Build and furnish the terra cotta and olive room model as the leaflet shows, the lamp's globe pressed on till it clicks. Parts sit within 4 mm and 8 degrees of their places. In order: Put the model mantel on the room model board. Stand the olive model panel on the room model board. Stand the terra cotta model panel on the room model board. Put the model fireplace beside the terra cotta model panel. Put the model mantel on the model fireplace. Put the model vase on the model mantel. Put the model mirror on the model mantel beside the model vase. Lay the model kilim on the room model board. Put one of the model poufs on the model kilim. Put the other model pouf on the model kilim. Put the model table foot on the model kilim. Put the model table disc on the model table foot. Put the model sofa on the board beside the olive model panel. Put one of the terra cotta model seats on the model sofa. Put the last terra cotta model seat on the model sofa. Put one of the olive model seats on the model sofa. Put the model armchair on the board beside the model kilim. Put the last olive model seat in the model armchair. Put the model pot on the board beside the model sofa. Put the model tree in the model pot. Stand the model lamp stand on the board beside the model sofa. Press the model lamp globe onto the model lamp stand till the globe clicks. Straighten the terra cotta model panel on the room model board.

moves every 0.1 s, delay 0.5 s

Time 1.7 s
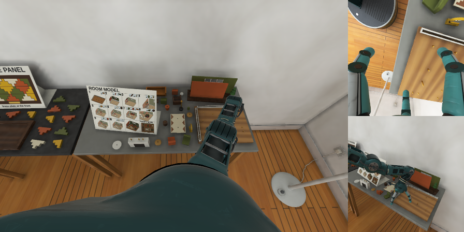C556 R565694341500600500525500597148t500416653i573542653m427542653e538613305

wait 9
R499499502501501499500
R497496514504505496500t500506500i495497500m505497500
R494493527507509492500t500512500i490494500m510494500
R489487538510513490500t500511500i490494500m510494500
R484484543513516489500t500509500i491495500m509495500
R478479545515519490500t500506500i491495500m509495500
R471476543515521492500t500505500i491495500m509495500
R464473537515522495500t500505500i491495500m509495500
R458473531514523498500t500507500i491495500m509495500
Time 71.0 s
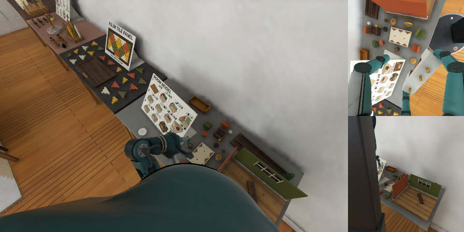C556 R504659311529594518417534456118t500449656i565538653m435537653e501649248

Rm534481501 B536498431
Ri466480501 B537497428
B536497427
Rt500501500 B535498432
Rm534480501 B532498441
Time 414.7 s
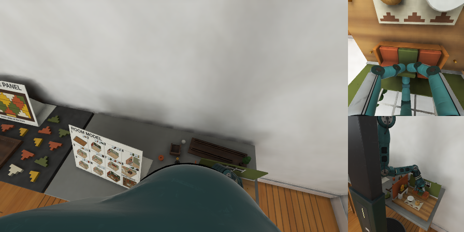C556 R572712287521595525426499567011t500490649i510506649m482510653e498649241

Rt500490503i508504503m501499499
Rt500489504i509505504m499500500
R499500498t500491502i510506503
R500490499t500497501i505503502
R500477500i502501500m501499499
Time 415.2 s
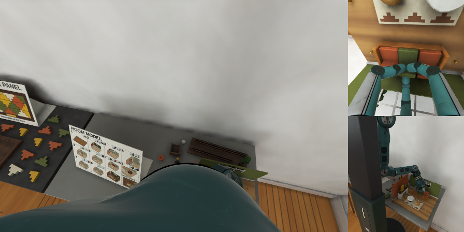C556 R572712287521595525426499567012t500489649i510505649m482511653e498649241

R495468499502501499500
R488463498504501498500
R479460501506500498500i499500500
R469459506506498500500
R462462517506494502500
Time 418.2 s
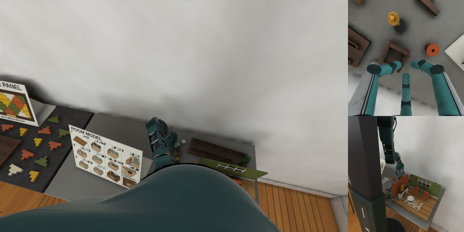C556 R494715337500600500402500518026t500478653i519511652m481511652e493642279

R500515502501499500500
R500509501
hold
R500499500
hold
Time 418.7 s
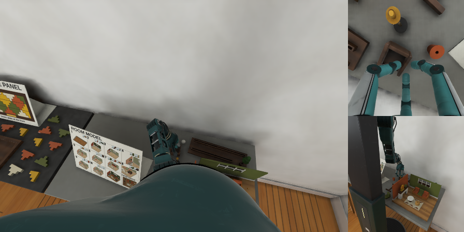C556 R494720338500600499402500518026t500478653i519511652m481511652e493641281

Rt500503500i498499500m502499500
R500501500t500505500i496498500m504498500
Rt500505500
Rt500505500i496498500m504498500
R499499500t500505500i496498500m504498500
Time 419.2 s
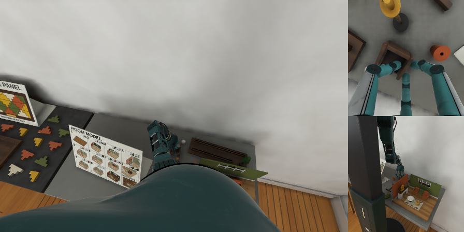C556 R494722338500600500402500517026t500478653i519511652m481511652e493640282

Rt500500499i496498500m504498500
R500500500t500499499i496497500m499500500
Rt500508496i493496496m507496496
R500500501t500516493i487492491m515492491
Rt500520490i482489487m520488487
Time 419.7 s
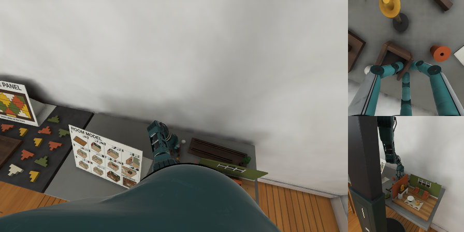C556 R494722338500600500402500517016t500485653i514508653m486508652e493640282

R500499500i484490489m517490489
R500491499502501501500t500519491i487491491m514492491
R501483499504502502500i488492492m512492492
R504479497509505503500i485492490m515492490
R507478496513509505500
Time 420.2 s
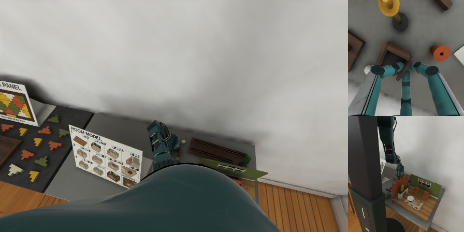C556 R494722338500600500402500517006t500485652i508505650m492505650e493640282

R511477495515515507500
R515475496515520508500
R519476496513524509500
R521478496511526510500
R521480495510527510500
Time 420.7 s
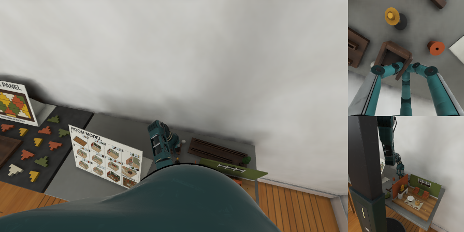C556 R495714338496599513403493525005t500484653i507504649m493504649e496645271

R520481493510528510500
R518482491510528510500
R516483490509527511500
R515484490508527512500
R514484489508528512500
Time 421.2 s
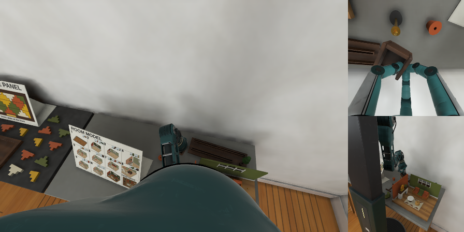C556 R505701336492591540426467559004t500484653i507504649m493504649e502648258

R512484489509528512500
R511484488508527512500
R510484487508527513500
R508485486508527514500
R508484485507526515500
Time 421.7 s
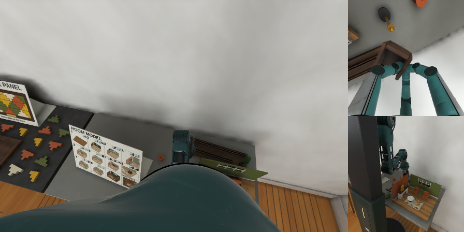C556 R514691331500582558474444579004t500484653i507504649m494504649e503649248

R508482485507526515500
R509481485507527515500
R509480485506527515500
R510479485506526515500
R511480485506526516500
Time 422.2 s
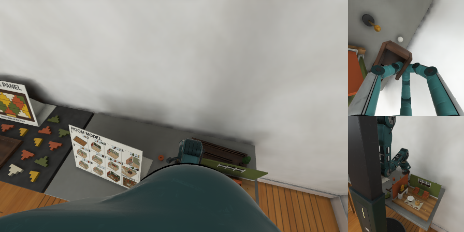C556 R520682324513574566530433568004t500484653i506504649m494504649e500649238

R513481486506526516500
R514483486505526516500
R516487484504527515500
R518491481503527515500
R520495478502528514500
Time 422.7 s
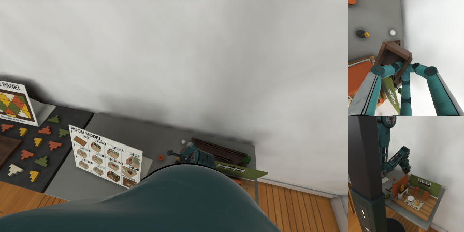C556 R525671315525571565575443533004t500484653i506504649m494504649e495648231

R522499475501528513500
R525504472499528513500
R528509470498529513500
R530514469497529512500
R531519468496528512500
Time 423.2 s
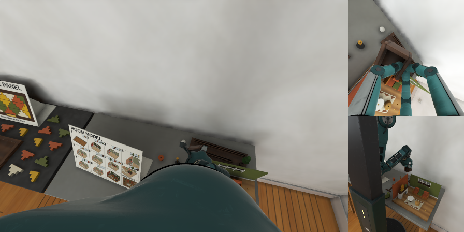C556 R535665305535576555593467485004t500484653i506504649m494504649e488647232

R534525467495527513500
R536530467495526514500
R537532472495523515500
R537532477495519515500
R535529481495515515500
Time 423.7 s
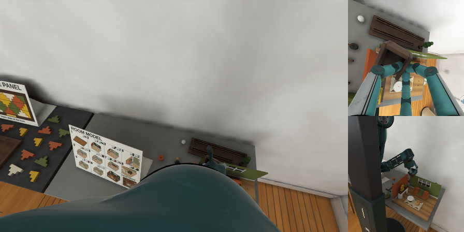C556 R550671288539587531578488438004t500484653i506504649m494504649e485647239

R530525485496512514500
R517514492497507509500
R505504498
hold
hold
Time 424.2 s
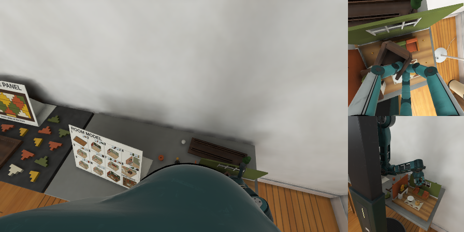C556 R569688273520597511549500413004t500484653i506504649m494504649e503649245

R499499500
hold
B496500500
B486500500
B472500500
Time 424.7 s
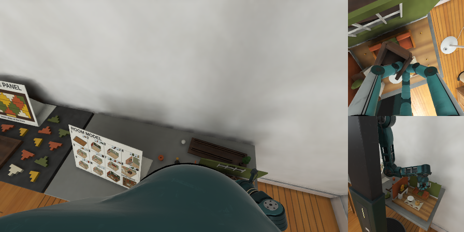C556 R573692271512599507544501410004t500484653i506504649m494504649e510649246

B458500500
B448500500
B443500500
R500499498501500500500 B443500500
B447500500
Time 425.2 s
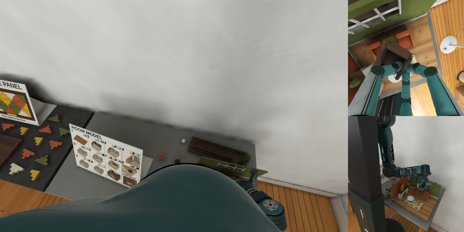C557 R573692269512599507544500410004t500484653i506504649m494504649e508649243

B454500500
B465500500
B480500500
hold
hold
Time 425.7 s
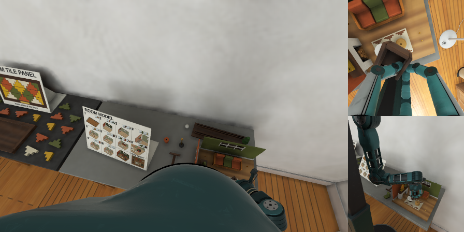C556 R573692271513599508544502410004t500484653i506504649m494504649e509649247

R501501504
hold
hold
hold
hold
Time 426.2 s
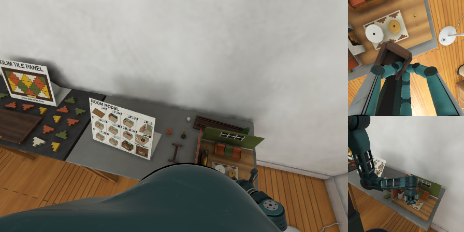C556 R573692271513599508544502410004t500484653i506504649m494504649e509649247

hold
hold
R511506507500505501500
R522511511500511503500
R528513513500516504500
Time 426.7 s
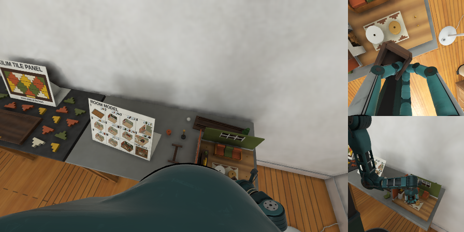C556 R573692271513599508544501410004t500484653i506504649m494504649e509649247

R530513514500520504500
R531512515500522504500
R531510516501522505500
R530507515502522504500
R528507513502520503500
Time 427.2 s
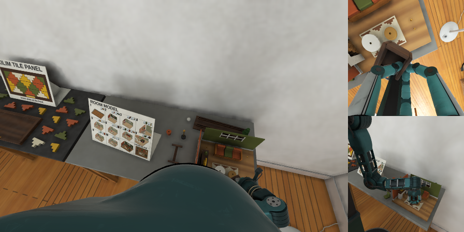C556 R581696275510599506530502405004t500484653i506504649m494504649e516648247

R521513509502517503500
R514520506502514502500
R506524503501508501500
R501522501
R499513500
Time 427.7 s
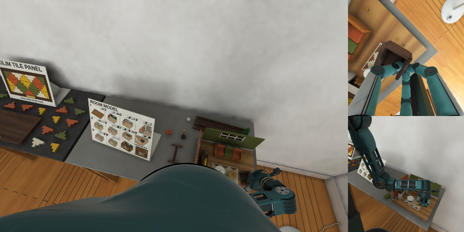C556 R597702282502600504490504401004t500484653i506504649m494504649e529645250

hold
hold
hold
R501502498501500499500
R501504496
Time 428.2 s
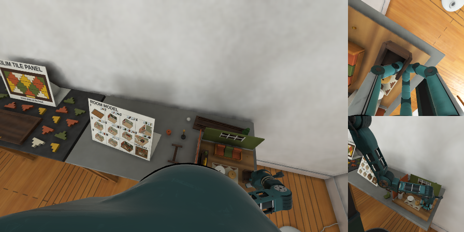C556 R601713284500600505477505403004t500483654i506504649m494504649e533643251

R500503497501500500500
hold
hold
hold
R500500500
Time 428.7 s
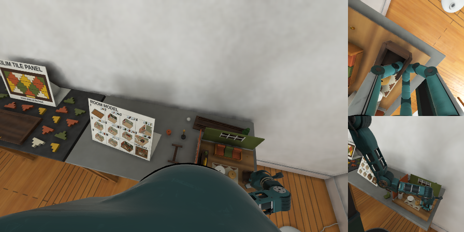C556 R601714283501600506477506403004t500483654i506504649m494504649e533643251

R501502499499501500500
R501503499
R500503500
R500504500
R499505500
R499506500
R499507499
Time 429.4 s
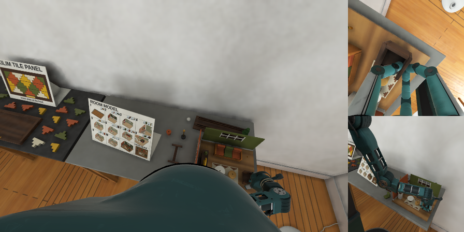C556 R601714283501600506476506403004t500483654i506504649m494504649e533643251

R500505499
hold
R500500499
hold
hold
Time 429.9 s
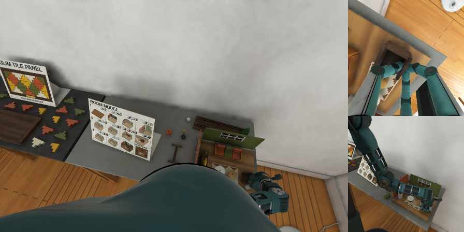C556 R601717283501600506476506403004t500484653i506504649m494504649e534643251

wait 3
Rt500514493i491495494m509495494
R500501499t500503499i498499499m502499499
Rt500499500i501500500m499500500
R500500499t500499500i501501500m499501500
Rt500499500i502501500m498501500
R500499500t500499499i502501500m498501500
R499490500t500495499i507504501m493504501
R498479500t500491498i512507502m488507502
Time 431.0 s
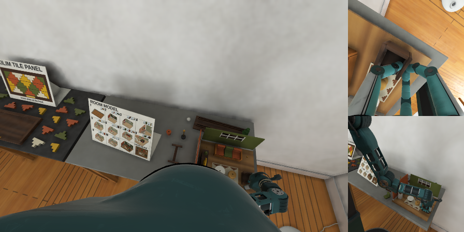C556 R601718283501600506476506403006t500482654i507504649m493504649e534643251

R494472501501498496500t500493499i512507503m488507503
R487470503502496492500t500497499i509505502m491505502
R474469505502493490500
R464468507501489490500t500501500
R455469508500486492500i501501500
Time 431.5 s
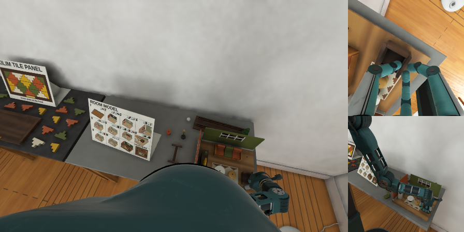C556 R601713282501600506476506403020t500476653i514508650m486508650e532644251

R450472508499483495500
R447475508498481496500
R446477508497479497500
R444479509496476498500m499500500
R443480509496474499500
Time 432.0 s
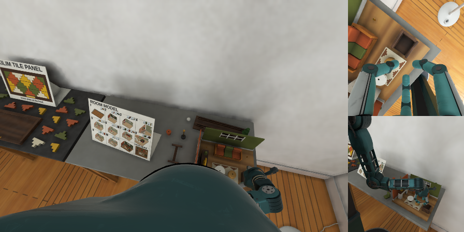C556 R586696285517598510494511401036t500473652i522513652m478513652e512649248

R444481509496472499500
R446483510496471498500
R449487509497470498500
R452492508497470499500
R456495508497470499500
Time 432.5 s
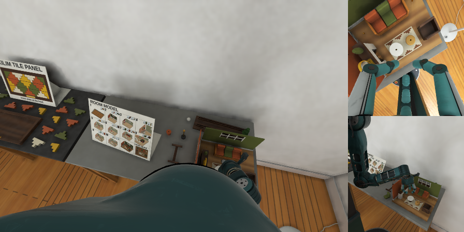C556 R557683290519598511534504406036t500473652i523513652m477513652e494649242

R458499509498469498500
R460507509498469499500
R462516508496470501500
R468529507494473503500
R475541507492477505500
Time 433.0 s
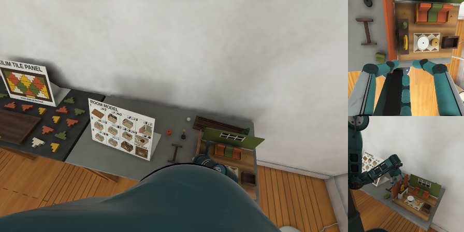C556 R530677295517598514578496438036t500473652i523513652m477513652e491647234

R484545506490483506500
R491544504490488506500
R495540503492493505500
R498535501495497503500
R500530500
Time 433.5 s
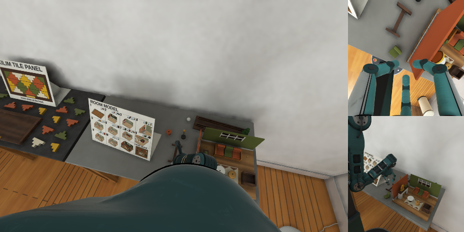C556 R511689299508599511599494485036t500473652i523513652m477513652e496648232

R500525500
R500515500
hold
hold
hold
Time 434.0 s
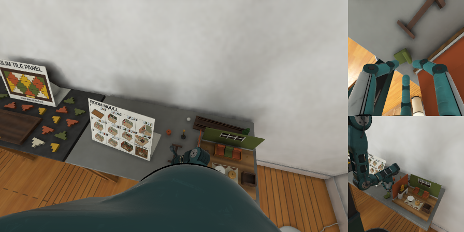C556 R508710299500600499600500498036t500473652i523513652m477513652e500649239

R500508501
R500516502
R500517502
R500514501
R500508500
R500503500
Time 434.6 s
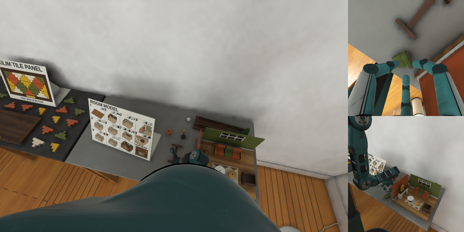C556 R509714300500600500600500498036t500473652i523513652m477513652e500649239

hold
hold
Rt500503500i498499500m502499500
R500501500t500508500i493496500m507496500
R500500500t500512500i490494500m510494500
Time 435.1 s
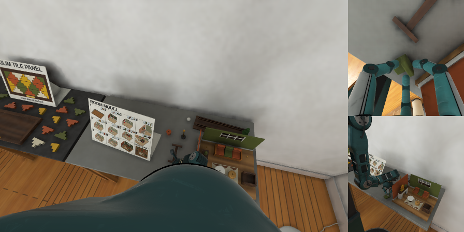C556 R509721300500600500600500498036t500473652i523513652m477513652e501649241

Rt500511500i490494500m510494500
Rt500502499i497498499m503498499
Rt500504497i492495495m506496496
Rt500508495i486492491m511494493
R500498500t500509495i485491491m512493493
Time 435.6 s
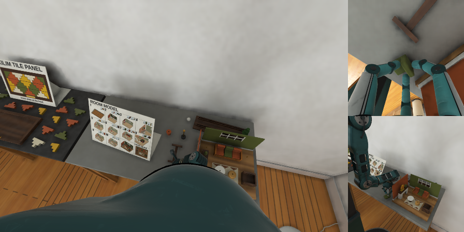C556 R509721300500600500600500498024t500481652i518510652m482510653e501649241

R500489500501500500500t500510495m512493493
R500479500503500499500t500508496
R500469502506500498500i484491492
R499462503508500497500
R500455503510502496500m509495495
